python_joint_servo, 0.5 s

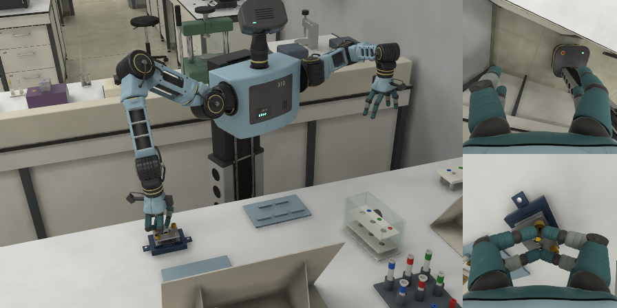R joints 20 134 -71 121 -57 35 25, 214 -525 53, 6 5 -100, -68 73 0, 4, tips 19 -11 110, 19 10 110, -19 6 107, -19 -6 107. L joints 97 110 -77 134 -78 106 -64, 280 402 211, 0 0 -100, 0 -100 0, 112, tips 19 66 131, 19 -66 131, -19 -66 131, -19 66 131. Torso joints 756. Base. Camera 1361 -1053 988, -72 50 -48, 59 81 -4
right.servo_j([0.353, 2.332, -1.243, 2.118, -0.995, 0.618, 0.434])
right.gripper.move(0.004)
right.move_thumb(0.019, -0.011, 0.110)
right.move_index(0.019, 0.010, 0.110)
right.move_middle(-0.019, 0.006, 0.107)
right.move_ring(-0.019, -0.006, 0.107)
left.servo_j([1.695, 1.912, -1.341, 2.337, -1.357, 1.849, -1.121])
left.gripper.move(0.112)
left.move_thumb(0.019, 0.066, 0.131)
left.move_index(0.019, -0.066, 0.131)
left.move_middle(-0.019, -0.066, 0.131)
left.move_ring(-0.019, 0.066, 0.131)
torso.move(0.756)
base.move(0.000, 0.000, 0.000)

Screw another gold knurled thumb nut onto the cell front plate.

right.servo_j([-0.012, 2.433, -1.121, 2.100, -0.646, 0.393, 1.513])
right.gripper.move(0.000)
right.move_thumb(0.019, -0.004, 0.105)
right.move_index(0.019, 0.001, 0.102)
right.move_middle(-0.019, 0.001, 0.104)
right.move_ring(-0.019, -0.001, 0.104)
left.servo_j([1.694, 1.914, -1.342, 2.337, -1.357, 1.847, -1.123])
